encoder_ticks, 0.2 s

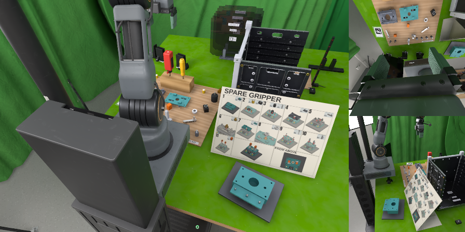R joints -15 12 91 0 77 15, 484 112 465, 0 0 -100, 0 -100 0, 94. Torso joints 592. Base. Camera -349 -298 851, 63 30 -71, 36 -93 -7
1880,2187,3082,2048,2923,2216,94,592,0,0,2048

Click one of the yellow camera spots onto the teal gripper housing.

1879,2185,3085,2048,2922,2217,94,592,14,0,2046
